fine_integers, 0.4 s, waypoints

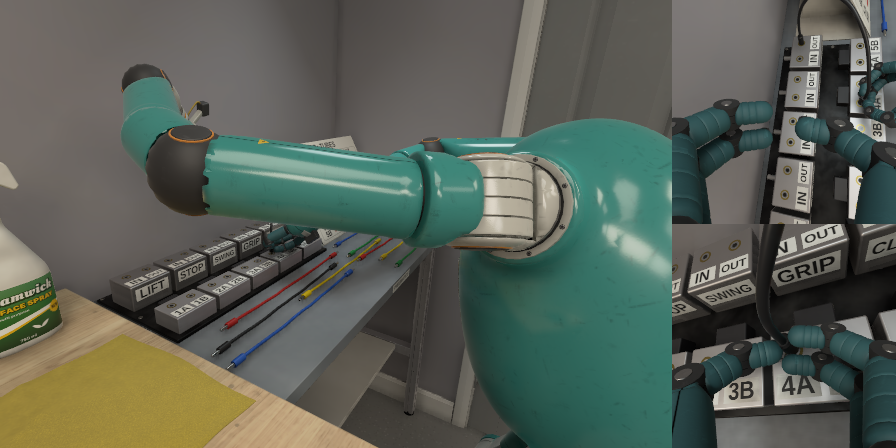R 577 160 908, 70 32 -64, 19 -94 -27, 1, tips 0 -10 129, 12 11 131, -12 5 129. L 652 269 1096, 41 -59 -70, -91 -31 -27, 16, tips 0 17 130, 12 -16 131, -12 -16 131. Base. Camera -106 659 1262, 65 -69 -33, -72 -69 3
57749,16008,90763,-25783,-903,-11150,95,0,-976,12949,1152,1117,13102,-1151,540,12944,65250,26888,109640,21118,-16895,10903,1585,0,1687,12956,1152,-1620,13080,-1152,-1597,13075,0,0,0

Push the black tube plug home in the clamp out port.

57743,15991,90552,-25892,-1059,-11046,404,0,-1196,12950,1151,1313,13109,-1152,731,12947,65301,26909,109645,21117,-16894,10903,1605,0,1764,12986,1152,-1632,13078,-1152,-1629,13060,-10,6,2
